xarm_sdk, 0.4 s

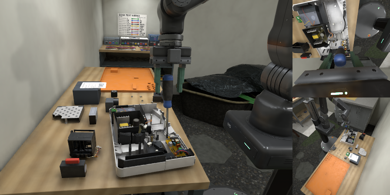R 462 33 190, -2 20 -98, -99 -12 0, 58. Camera 566 523 379, -7 -91 -41, -100 6 5
arm.set_servo_cartesian([461.7, 32.7, 189.6, -179.8, 11.8, -82.9])
arm.set_gripper_position(444)

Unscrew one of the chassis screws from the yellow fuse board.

arm.set_servo_cartesian([462.8, 27.7, 190.7, -184.3, 12.8, -97.3])
